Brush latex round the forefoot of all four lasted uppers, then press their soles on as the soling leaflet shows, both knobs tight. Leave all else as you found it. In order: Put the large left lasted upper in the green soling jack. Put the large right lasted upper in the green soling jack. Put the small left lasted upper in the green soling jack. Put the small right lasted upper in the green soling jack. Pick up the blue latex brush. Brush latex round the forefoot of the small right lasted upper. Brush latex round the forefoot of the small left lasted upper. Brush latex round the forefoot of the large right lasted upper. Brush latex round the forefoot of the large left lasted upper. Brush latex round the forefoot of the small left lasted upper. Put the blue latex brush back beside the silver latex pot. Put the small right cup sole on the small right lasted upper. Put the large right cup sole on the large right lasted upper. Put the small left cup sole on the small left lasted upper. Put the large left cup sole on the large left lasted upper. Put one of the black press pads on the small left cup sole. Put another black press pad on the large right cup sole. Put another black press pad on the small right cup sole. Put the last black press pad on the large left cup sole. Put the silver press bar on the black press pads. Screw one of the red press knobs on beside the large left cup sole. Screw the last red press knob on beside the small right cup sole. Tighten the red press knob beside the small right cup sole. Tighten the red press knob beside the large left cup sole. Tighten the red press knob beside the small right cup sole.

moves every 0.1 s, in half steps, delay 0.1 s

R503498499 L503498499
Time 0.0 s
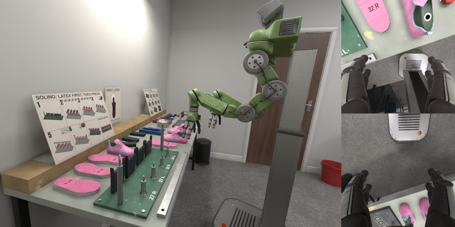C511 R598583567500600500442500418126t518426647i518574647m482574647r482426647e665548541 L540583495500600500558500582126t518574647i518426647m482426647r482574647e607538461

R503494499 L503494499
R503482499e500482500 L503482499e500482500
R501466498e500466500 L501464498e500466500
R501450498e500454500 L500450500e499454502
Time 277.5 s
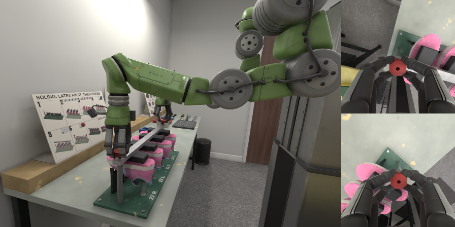C511 R492558477501600500588499547010t519489646i518515646m482517646r482486646e561520451 L464559364500600500496500600011t518513645i518486646m482484645r482514646e539505350

Rt498515493i503478490m503477490r503523489 Li502530485m502529484r502471486
Rt498514493i503480491m503479490r503522490 Li502530485m502529484r502471486
Ri503480491m503479490r503522490 Li502530484m502529484r502471485
Rt498516492i503477489m503476488r503525488 Li502530485m502529484r502471485
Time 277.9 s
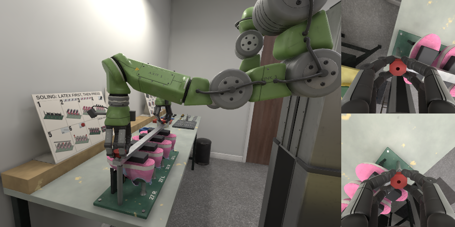C511 R492558477501600500588499547010t519489646i518515646m482517646r482486646e561520451 L464559364500600500496500600011t518513645i518486646m482484645r482514646e539505350

Rt498518491i503474487m503473487r503528486 L503498499i502530485m502529484r502471485
Rt498520490i502471485m502470485r502530484 Li502530485m502529484r502471485
Ri502471485m502470485r502530484 Li502530485m502529484r502471485
Ri502471485m502470485r502530484 L503498499i502530485m502529484r502471485
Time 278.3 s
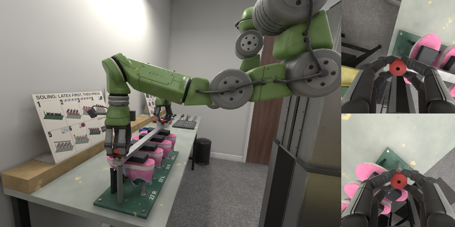C511 R492558477501600500588499547010t519489646i518515646m482517646r482486646e561520451 L464559364500600500496500600011t518513645i518486646m482484645r482514646e539505350

Ri502471485m502470485r502530484 Li502530485m502529484r502471485
Ri502471485m502470485r502530484 Li502530485m502529484r502471485
R502498501502524501500i502471485m502470485r502530484 L503500499500524500500i502529485m502529484r502471485
R503500502501566503500i502471485m502470485r502530484 L503500499500568500500i502530485m502529484r502471485
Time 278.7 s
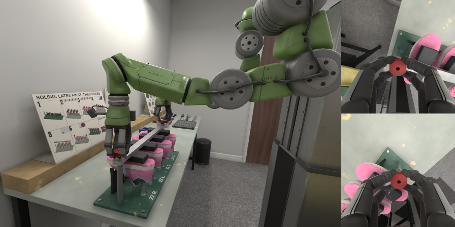C511 R492558477500600500591500542009t519489646i518515646m482517646r482486646e561520451 L464559364500600500502500600011t518513645i518486646m482484645r482514646e539505350

R503500502501600503500t498517491i503474487m503473487r503527486 L503502499500600500500i502529485m502529484r502471485
R503500502500612500500t498519490i502471485m502470485r502530484 L504500500500610500500i502529485m502529484r502471485
R503500502500612500500i502472485m502470485r502530484 L504498500500612500500i502529485m502529484r502471485
R503500502500612500500i502471485m502470485r502530484 L505500498500614500500i502530484m502529484r502471485
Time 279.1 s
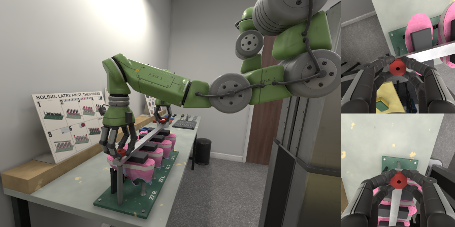C511 R492558477500600500596500470010t519489645i518515646m482517646r482486646e562516451 L464559364500600500569500572012t518513645i518486646m482484645r482514646e539508350

R503498502500614500500i502471485m502470485r502530485 L504498497500614500500i502530485m502529484r502471485
R504498500500614500500i502471485m502470485r502530485 L504498497500614500500i502529485m502529484r502471485
R504500500500612500500i502471484m502470484r502529484 L504498497500612500500i502530485m502529484r502471485
R504500500500612500500i502471484m502470484r502529484 L504500497500612500500i502530485m502529484r502471485
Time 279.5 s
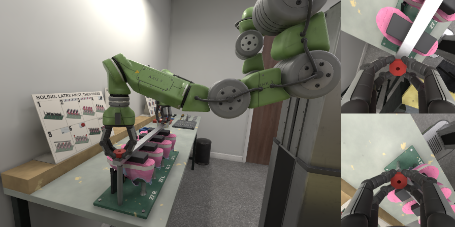C511 R493558477500600500545500411010t519489645i518515646m482517646r482486646e564512451 L464559364500600500600500501012t518513645i518486646m482484645r482514646e539512350

R504498500500614500500i502471484m502470484r502529484 L504500497500614500500i502530484m502529484r502471485
R503498499500612500500i502471485m502470485r502529485 L504498497500614500500i502530484m502529484r502471485
R503500499500612500500i502471485m502470485r502529485 L504498497500614500500i502530484m502529484r502471485
R503500499500614500500i502471485m502470485r502529485 L502498497499612502500i502530485m502529484r502471485
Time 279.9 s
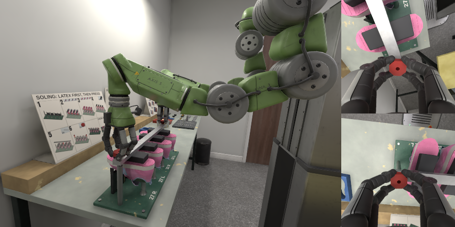C511 R493559477500600500467500405010t519489646i518515646m482517646r482486646e565508450 L464559364500600501569500428011t518513645i518486646m482484645r482514646e538515350

R503498499500612500500i502471485m502470485r502529485 L502498497499612502500i502530484m502529484r502471485
R501498498500612500500i502471485m502470485r502529485 L502498497498614499500i502530485m502529484r502471486
R501500498500614500500i502471484m502470484r502529484 L502498497498614499500i502530484m502529483r502471485
R501498498500614500500i502471485m502470485r502529485 L502500497500612500500i502530485m502529484r502471486
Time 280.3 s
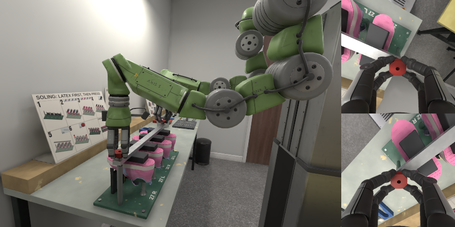C511 R493559476500600500409500458010t519489646i518515646m482517646r482486646e565503450 L464559364500600500497500400011t518513645i518486646m482484645r482514646e537518350

R501498498500614500500i502471485m502470485r502529485 L501500498500612500500i502530484m502529483r502471485
R500498500501612503500i502471485m502470485r502529485 L501498498499614502500i502530484m502529484r502471485
R500500500501612503500i502471485m502470485r502530485 L501498498499614502500i502530484m502529484r502471485
R500500500499614502500i502471485m502470485r503530484 L501498498500614500500i502530484m502529484r502471485
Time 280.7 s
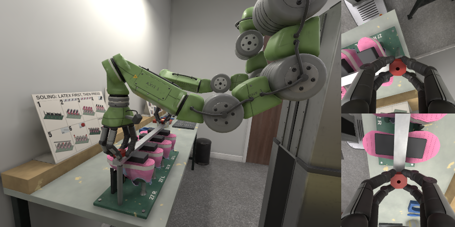C511 R493559476500600501406500535010t519489646i518515646m482517646r482486646e566499449 L464559364500600500426500433011t518513645i518486646m482484645r482514646e536521350

R500498500500614500500i503471485m503470485r503530484e491550504 L501498498500612500500i502530484m502529484r502471485e503478499
R499498502500612500500i503471485m503470485r503530484 L501498498500612500500i502530484m502529484r502471485
R499498502499612502500i503472485m503470485r503530484e495530502 L503498499499614502500i502530484m502529484r502471485e504486500
R499500502499614502500t498520489i503472485m503471485r503530484 L503498499499614502500i502530484m502529484r502471485
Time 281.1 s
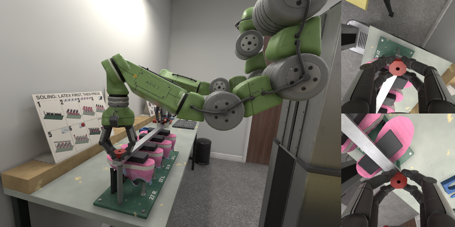C511 R492559476500600500460500592009t519489646i518515646m482517646r482486646e565505450 L464559364500600500400500507011t518513645i518486646m482484645r482514646e537519350

R499498502502614501500i503472485m503471485r503530484 L503498499500614500500i502530484m502529484r502471485
R501498503502612501500i503472485m503470485r503530484 L503498499500612500500i502529484m502529484r502471485
R501498503499588502500i503472485m503470485r503530484 L503498499500588500500i502529484m502529484r502471485
R501498503499546502500i503472485m503470485r503530484 L503498499500546500500i502529485m502529484r502471485
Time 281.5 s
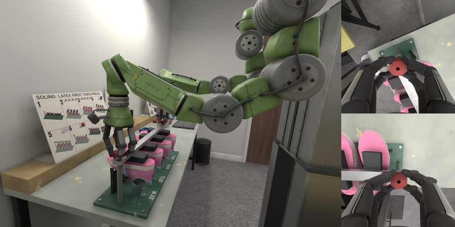C511 R492559476500600500533500594009t519489646i518515646m482517646r482486646e565502450 L464559364500600500431500573011t518513645i518486646m482484645r482514646e536521351

R502498501502514501500i503472485m503470485r503530484 L503498499500514500500i502529485m502529484r502471485
Ri503472485m503470485r503530484 Li502529485m502529484r502471485
Ri503472485m503470485r503530484 Li502529485m502529484r502471485
R502500501500498500500t499510496i501485494m501484494r501516494 Lt500490496i501516494m501516494r501485494
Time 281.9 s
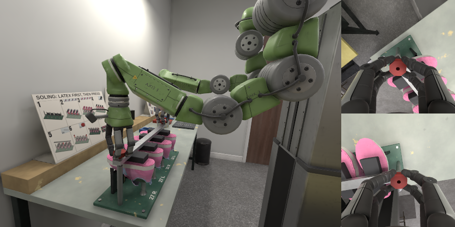C511 R492559476500600500539500592009t519489645i518515646m482517646r482486646e565502450 L464559364500600500436500577011t518513645i518486646m482484645r482514646e536521351

R503500502500494500500t500499500i500499500m500499500r500501500 L504496497500494500500t500501500i500501500m500501500r500499500
Ri500501500m500501500r500499500 L505496498500492500500i500499500m500499500r500501500
R503502502t500499500i500501500m500502500r500499500 Lt500501500i500498500m500498500
R504502500500474500500t499499500i500502500m500502500r500499500 L503498499500474500500t500500499r500500499
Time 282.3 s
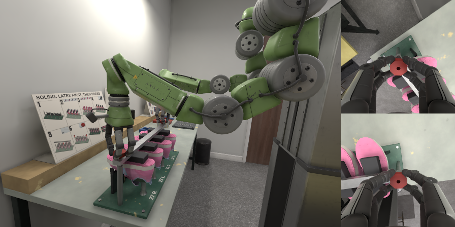C511 R492559477500600500537500593013t520487646i518516646m482519646r482483647e565502450 L464559364500600500434500575016t519517646i518484646m482483646r482518647e536521351

R504502500500432500500t499498500i500503500m500503500r500499500 L502498501500434500500t500501499i500497499m500497499r500501499
R504502500500398500500t499489500i500509500m500509500r500492499 L503498499500400500500t499507500i500491500m500492500r500507500
R503500499500384500500t499487500i500509500m500511500r500492499 L503498499500386500500t499508500i500489500m500492501r500509500
R503498499500382500500t499487500i500506500m500507500r500492499 L503498499500382500500t500507500r500509500
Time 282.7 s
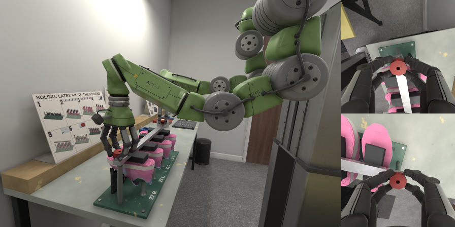C511 R492559477500600500477500597030t519478646i518524646m482526646r482477646e565504450 L464559364500600500403500524030t518523646i518477646m482476646r482523646e537518350

R503498499500382500500t499495500i500501500m500501500r500497500 L502498501500382500500t500502500i500497500m500499501r500504500
R503500499500382500500t500501500m500497500r500500501 L502498501500382500500i500501500r500500501
R502500501500382500500m500496500 L502498501500382500500
R500498500500382500500 L503500499500382500500t500500501r500498500
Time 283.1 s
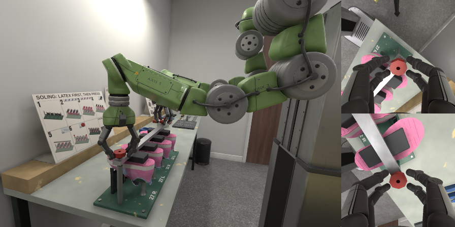C511 R493559477500600500412500548035t518474646i518525646m482526646r482474647e565508450 L464559364500600500417500444035t518525646i518474646m482475646r482526647e538513350

R501498498500380500500 L503500499500382500500
R503500499500380500500 L503498499500382500500
R503498499500382500500 L503498499500382500500
R503498499500382500500 L503498499500382500500
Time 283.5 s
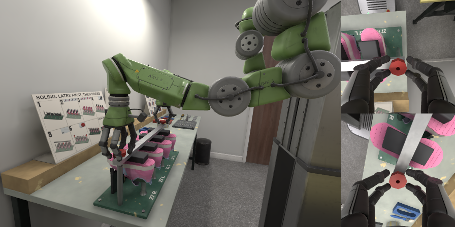C511 R493559477500600500406500466034t518475646i518525646m482525646r482474647e564511450 L464559364500600500486500401034t518525647i518475646m482475646r482525646e539508350

R501498498500380500500 L502498501500382500500
R503500499502382501500 L501498498499382502500
R503498499502382501500 L501500498499382502500
R503500499501382498500 L503500499502382501500
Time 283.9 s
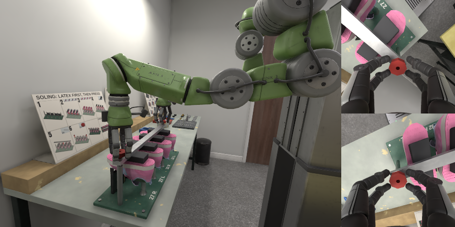C511 R493559477499600500463500407034t518475646i518525646m482525646r482474647e564515450 L464559364500600500565500424034t518525647i518475646m482475646r482525646e540504350

R500498500501382498500 L503498499502382501500
R500500500500382500500 L502498501500382500500
R503498499500382500500 L502498501500382500500
R503498499500380500500 L503498499500382500500
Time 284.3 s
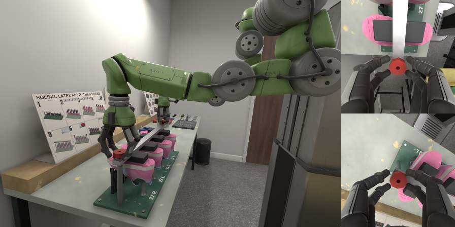C511 R492559477500600500544500410034t518475646i518525646m482525646r482474647e562518451 L464559364500600500600500498034t518525647i518475646m482475646r482525646e540499350

R503498499500380500500 L503498499500382500500
R503500499500382500500 L503500499500382500500
R503500499502382501500 L503500499500382500500
R501498498502382501500 L503500499500382500500
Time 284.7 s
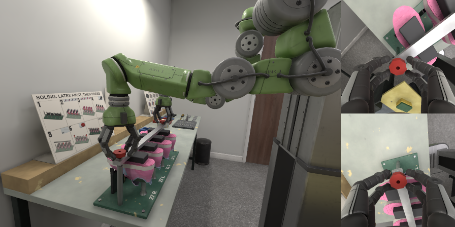C511 R493559477500600500597500474034t518475646i518525646m482525646r482474647e561521451 L464559364500600500569500573034t518525647i518475646m482475646r482525646e540499350

R501498498500382500500e503488499 L503498499499382502500e497546501
R503498499500406500500 L503498499499406502500
R504500500500450500500 L503498499500450500500
Le496518500
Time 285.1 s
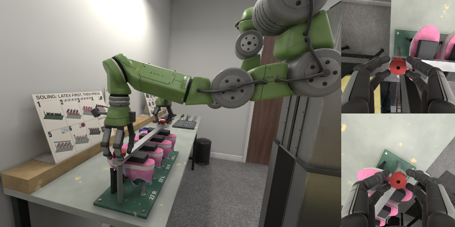C511 R493559477500600500593500537034t518475646i518525646m482525646r482474647e562520451 L464559364500600500512500599034t518525647i518475646m482475646r482525646e540504350

hold
hold
Le500510500
hold
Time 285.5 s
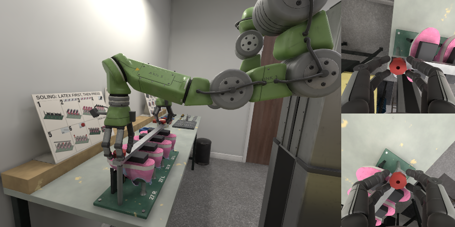C511 R493559477500600500593500537034t518475646i518525646m482525646r482474647e562520451 L464559364500600500512500599034t518525647i518475646m482475646r482525646e540506350

hold
hold
hold
hold
